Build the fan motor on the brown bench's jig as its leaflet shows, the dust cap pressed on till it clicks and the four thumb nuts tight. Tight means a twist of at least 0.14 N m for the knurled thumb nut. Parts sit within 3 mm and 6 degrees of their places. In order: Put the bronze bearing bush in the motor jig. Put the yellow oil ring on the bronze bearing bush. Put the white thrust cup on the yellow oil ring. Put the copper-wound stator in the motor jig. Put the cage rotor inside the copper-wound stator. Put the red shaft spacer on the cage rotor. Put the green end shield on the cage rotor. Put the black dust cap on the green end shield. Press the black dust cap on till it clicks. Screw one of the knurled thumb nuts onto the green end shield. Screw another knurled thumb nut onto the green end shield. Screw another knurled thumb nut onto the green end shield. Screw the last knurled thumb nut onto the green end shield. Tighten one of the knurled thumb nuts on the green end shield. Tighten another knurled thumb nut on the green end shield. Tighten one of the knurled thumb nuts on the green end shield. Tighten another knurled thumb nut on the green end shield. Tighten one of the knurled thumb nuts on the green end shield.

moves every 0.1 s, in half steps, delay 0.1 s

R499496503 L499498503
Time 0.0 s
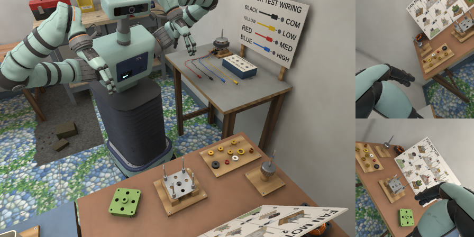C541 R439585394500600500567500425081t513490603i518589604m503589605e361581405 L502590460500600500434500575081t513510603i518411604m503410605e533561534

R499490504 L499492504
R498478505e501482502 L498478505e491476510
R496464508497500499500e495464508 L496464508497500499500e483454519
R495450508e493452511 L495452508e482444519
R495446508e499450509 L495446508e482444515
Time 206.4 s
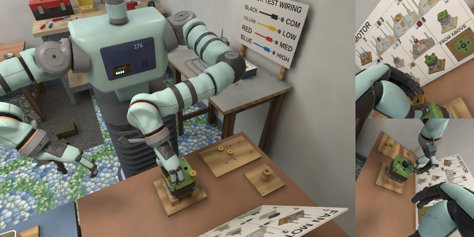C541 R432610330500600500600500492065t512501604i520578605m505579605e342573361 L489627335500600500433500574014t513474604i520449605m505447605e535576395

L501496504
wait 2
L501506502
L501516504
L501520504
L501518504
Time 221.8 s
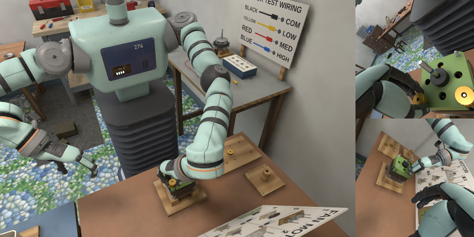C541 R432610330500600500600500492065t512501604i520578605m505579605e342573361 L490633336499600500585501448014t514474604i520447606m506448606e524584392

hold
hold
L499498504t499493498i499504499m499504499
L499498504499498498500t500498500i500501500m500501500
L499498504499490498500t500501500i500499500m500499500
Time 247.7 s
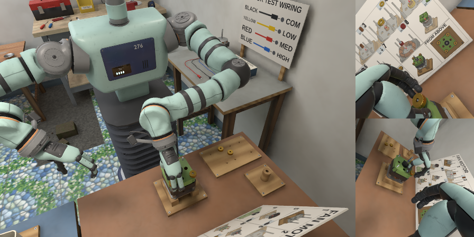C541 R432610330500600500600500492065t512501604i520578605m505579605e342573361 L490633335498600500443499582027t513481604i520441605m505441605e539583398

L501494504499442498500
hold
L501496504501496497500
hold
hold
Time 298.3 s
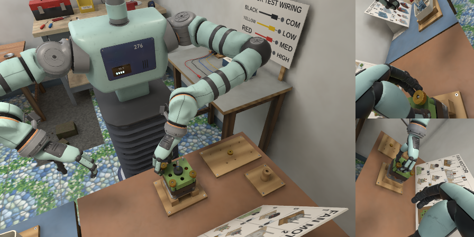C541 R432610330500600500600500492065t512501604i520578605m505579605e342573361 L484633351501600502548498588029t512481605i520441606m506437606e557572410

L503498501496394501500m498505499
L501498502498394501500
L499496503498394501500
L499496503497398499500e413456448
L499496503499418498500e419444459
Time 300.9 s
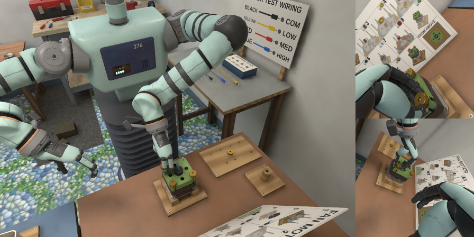C541 R432610331500600500600500492065t512501604i520578605m505579605e343573361 L484633350500600500462500592009t513473604i520450605m505452603e533551396

L501496502500610500500t500492498i499504499m500502500e578520546
L501498504500610500500t501492498i499505499m500502500
L500500506499604503500t501492498m500503500e523476523
L499500504499582503500t502494498m500502500
L499496504499562503500t501497499m500501500
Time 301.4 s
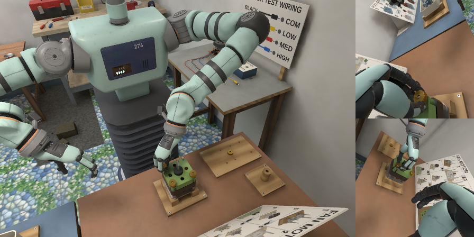C541 R432610330500600500600500492065t512501604i520578605m505579605e342573361 L484633350500600501556499583005t512468603i521448606m505454604e550553406

L497496503499552503500t501503501i499505499m501499501e492494496
L496496501498550501500t500504502i499505499m501497502e530560506
L498496505500570500500m501497501
L503498508500594500500i499502499m500496501
L502498506499606503500i499504499m500501500
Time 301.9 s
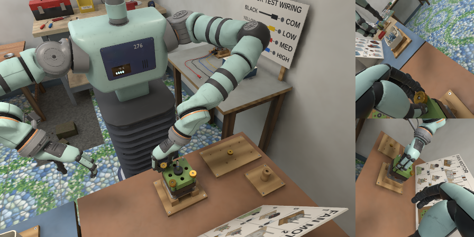C541 R432610331500600500600500492065t512501604i520578605m505579605e342573361 L483633350501600500593499536010t512472605i521448606m505452605e552559406

L501498504501608502500m500501500
L499498504500608500500m500503499e431556455
L502498506500604500500t500499500e418550455
L504498505500570500500
L504498505499528498500
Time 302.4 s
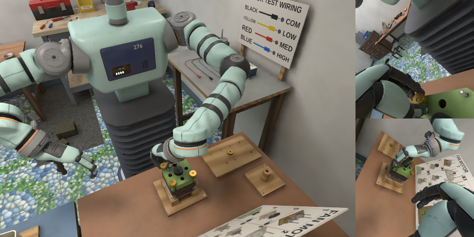C541 R432610330500600500600500492065t512501604i520578605m505579605e342573361 L483633351498600500582501443011t512473605i520450606m505450606e539579398

hold
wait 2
Lm500501500
Lt500501500i500499500m500500499
Lt500502500m500499500
Lt500503500i500497500m500498500
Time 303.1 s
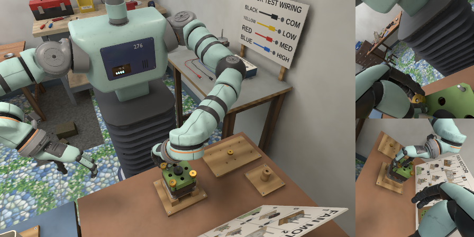C541 R432610331500600500600500492065t512501604i520578605m505579605e342573361 L483633351499600500578501437010t512472605i520451606m505449606e536580396

Lt500504500i500496500m500498500
Lt500505500i500494500m500495499
Lt500509500i500490500m500490499
Lt500507500m501493499
hold
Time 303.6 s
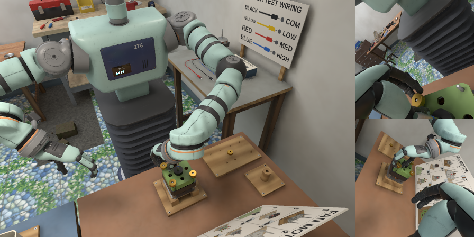C541 R432610330500600500600500492065t512501604i520578605m505579605e342573361 L484633351500600500578500438026t512480605i520442606m505440606e536580396

L501498502m501500500
Lt501500500
L501496504498498501500
L501488504500486500500
L501474504500470500500
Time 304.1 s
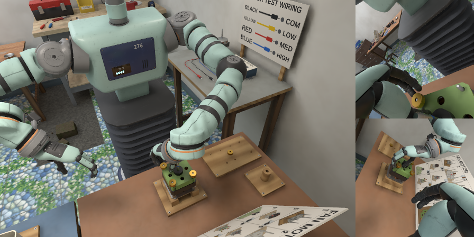C541 R432610330500600500600500492065t512501604i520578605m505579605e342573361 L484633351500600500580500440031t513483605i520439606m506439605e536580396

L501458504500452500500
L503448503500436500500
L504444505501430502500
L506444506501428502500
L528456518501432502500
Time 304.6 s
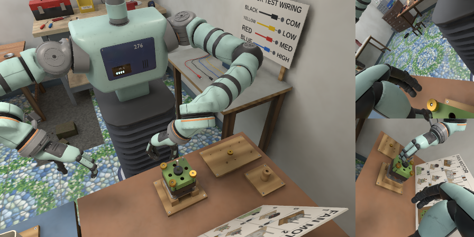C541 R432610331500600500600500492065t512501604i520578605m505579605e342573361 L484621351500600500599500490031t513482605i520439606m506439605e549573403

L557470535499438503500
L580488545499446503500
L593504551501452502500
L595520551502454499500
L590536548502456499500
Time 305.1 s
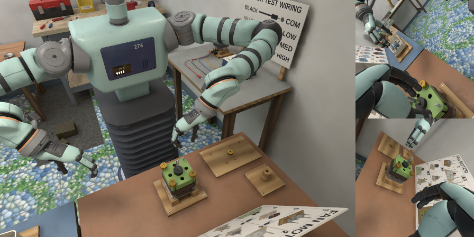C541 R432610331500600500600500492065t512501604i520578605m505579605e342573361 L500616359499600499592501539031t513482605i520439606m506439605e568565424

L583550547501456502500e535500585
L578560544502456499500
L577564542502456499500
L577566542500456500500
L577566542500456500500
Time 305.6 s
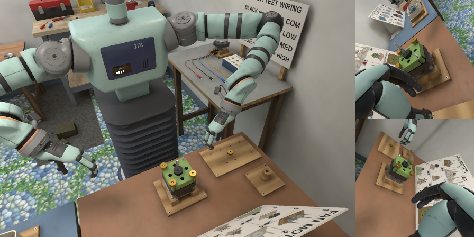C541 R432610331500600500600500492065t512501604i520578605m505579605e342573361 L526633373499600500563501577031t513482605i520439606m506439605e577565448

L575566543500458500500
L560554536500464500500
L543538525501474497500
L524520515501486497500
hold
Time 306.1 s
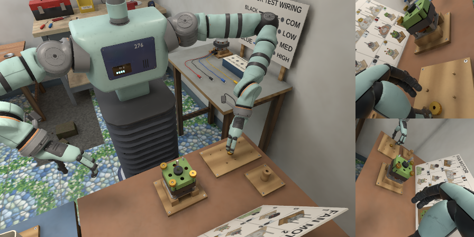C541 R432610331500600500600500492065t512501604i520578605m505579605e342573361 L542648381499600500535500594031t513482605i520439606m506439605e579570462

L501498502
hold
hold
L496512501
L494532500499498498500
L494538500
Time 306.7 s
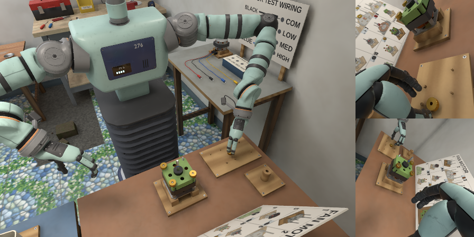C541 R432610331500600500600500492065t512501604i520578605m505579605e342573361 L543651382499600500534500594031t513482605i520439606m506439605e579571462

L496532501
L499518503
L499506503
hold
hold
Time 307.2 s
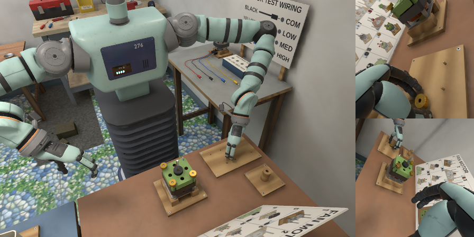C541 R432610331500600500600500492065t512501604i520578605m505579605e342573361 L542657382500600500533500594031t513482605i520439606m506439605e579577461

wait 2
L498496501
hold
L498496501
hold
L498498501
hold
Lt500494500i500505500m500505500
L501498504i500506500
L502496506t500494500i500506500m500505500
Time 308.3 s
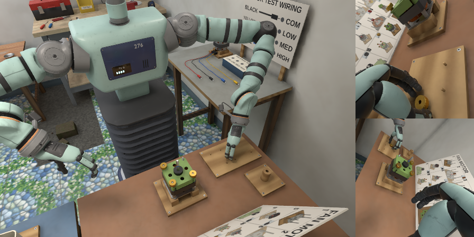C541 R432610331500600500600500492065t512501604i520578605m505579605e342573361 L542657381500600500533500594030t513482605i520439606m506440605e579577460

L501496504t500494500i500506500m500505500
Lt500494500i500506500m500505500
Lt500494500i500506500m500505500
Lt500500499i500501499m500506499
L499494503t500494498i499504499m500502499
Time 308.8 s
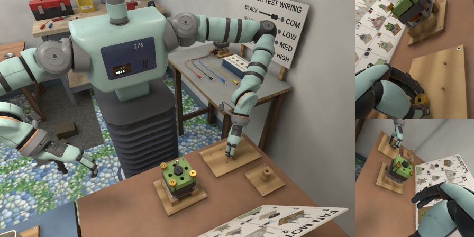C541 R432610331500600500600500492065t512501604i520578605m505579605e342573361 L542657382500600500534500594016t513475606i521447606m506447606e579577461

L499488503t501489496i499505498m499503498
L499480503t501488497m499502499
L499474503
L499468503m500503499
L498470501m500504498
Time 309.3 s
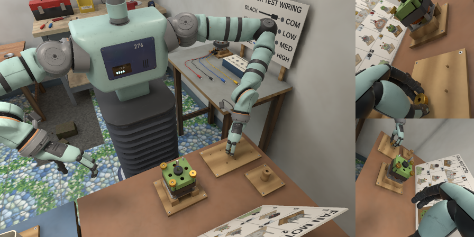C541 R432610331500600500600500492065t512501604i520578605m505579605e342573361 L542654382500600500533500594014t513474605i521447606m505447606e579574462

L500476500
L501484502i498506498
L499492503
hold
hold
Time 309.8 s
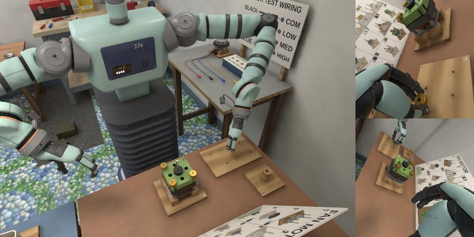C541 R432610331500600500600500492065t512501604i520578605m505579605e342573361 L542649382500600500533500594014t513474605i520447606m505448605e579571463

L493476498500496500500
L485456495500490500500
L470456487500480500500t500489497
L454466478500470500500i499507498
L448470474500464500500t500488496m500504498
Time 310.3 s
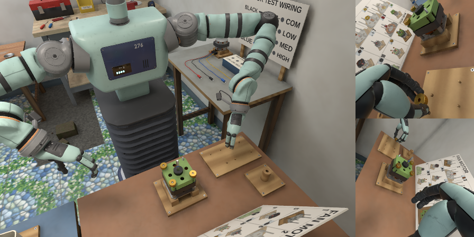C541 R432610331500600500600500492065t512501604i520578605m505579605e342573361 L539642380500600500525500597014t513474605i520447605m505448605e579570462

L447470472500462500500m500505498e493516439
L447468472498462501500
L448468474498464501500
L447470477500464500500
L446472475500462500500
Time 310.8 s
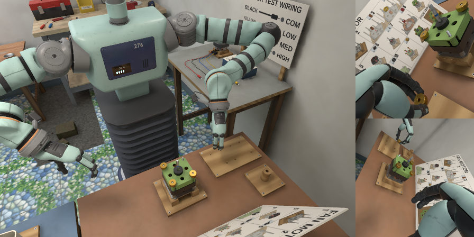C541 R432610330500600500600500492065t512501604i520578605m505579605e342573361 L524634372499600499491500600014t512474604i520448605m505448605e577574445

L446472473500462500500
L446472475500464500500
L446472475500464500500e448476408
L447472472500462500500
L447476472500462500500
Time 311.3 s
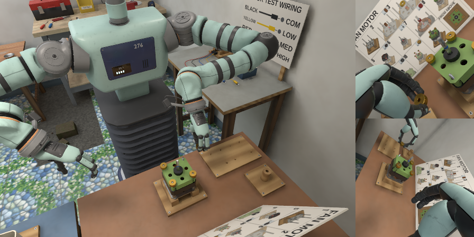C541 R432610330500600500600500492065t512501604i520578605m505579605e342573361 L509627364499600500457500590014t512474604i520448605m505448605e566573420

L449484476500466500500
L460500483500474500500
L473512491500484500500
L489510498498492501500t502488497
hold
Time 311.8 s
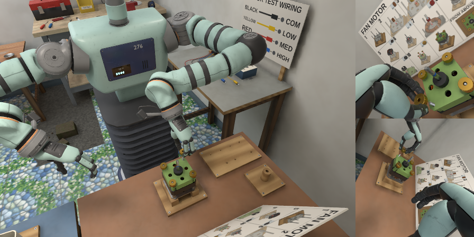C541 R432610330500600500600500492065t512501604i520578605m505579605e342573361 L497626358500600500433500575014t512474604i520448605m505448605e550567403

hold
hold
hold
hold
L501506502
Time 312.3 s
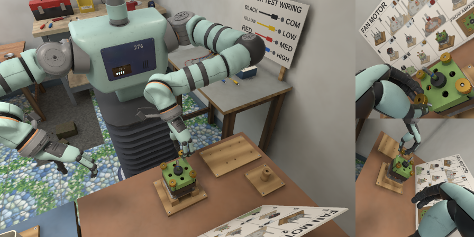C541 R432610330500600500600500492065t512501604i520578605m505579605e342573361 L497627358499600499433500574014t513474605i520448605m505448605e549567403

L501516502
L501520502
L501518504
L501512504
hold
